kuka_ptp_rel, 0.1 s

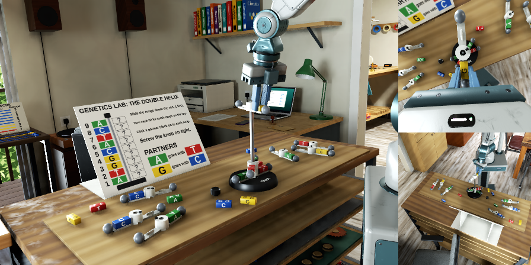R joints -45 3 -62 125 -6 40 30, 444 -128 251, 19 -17 -97, -67 -74 0, 17. Torso joints 584. Camera 182 803 401, 43 -88 -22, -90 -43 -6

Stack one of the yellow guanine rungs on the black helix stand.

PTP_REL {A1 1.34, A2 1.69, A3 0.59, A4 1.01, A5 2.45, A6 -2.01, A7 -2.20}
GRIP(0.3)
